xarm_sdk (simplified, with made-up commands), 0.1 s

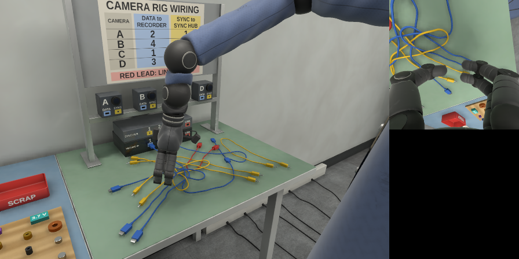R 675 52 864, 6 14 -99, -83 55 3, 28, tips 0 -26 159, 15 24 160, -15 24 160. Base. Camera 63 336 1296, 78 -50 -38, -53 -85 2
arm.set_servo_cartesian([675.0, 52.4, 863.8, 178.2, 8.6, -123.7])
arm.set_gripper_position(155)
arm.move_thumb(0.0, -26.0, 158.8)
arm.move_index(15.2, 24.3, 159.8)
arm.move_middle(-15.2, 24.2, 160.1)
base.move(0.0, 0.0, 0.0)

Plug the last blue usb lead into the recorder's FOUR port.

arm.set_servo_cartesian([657.4, 84.1, 863.6, 177.9, 8.6, -103.3])
arm.set_gripper_position(156)
arm.move_thumb(0.0, -25.9, 158.9)
arm.move_index(15.2, 24.9, 160.3)
arm.move_middle(-15.2, 24.1, 160.2)
